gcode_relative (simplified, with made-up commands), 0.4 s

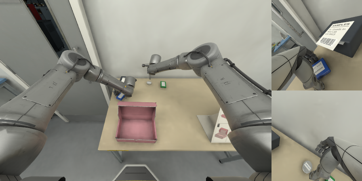R 872 -132 114, 0 0 -100, 100 -4 0, 75, tips 11 5 134, 25 97 136, 7 97 135, -12 97 132. L 698 129 16, 0 0 -100, -49 -87 0, 79, tips 11 -4 134, 25 -98 136, 7 -99 135, -12 -99 132. Base. Head 0 45. Camera 140 0 636, 70 0 -71, 0 -100 0

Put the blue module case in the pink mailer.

T1 G91 G1 X0.0 Y0.0 Z0.0 A0.0 B0.0 C0.0 S76.0
T2 G91 G1 X0.0 Y0.0 Z0.0 A0.0 B0.0 C0.0 S53.4
T2 M100 (thumb) 2.9 -13.5 0.1
T2 M100 (index) 0.0 12.7 0.0
T2 M100 (middle) 0.0 13.2 0.0
T2 M100 (ring) 0.0 13.5 0.0
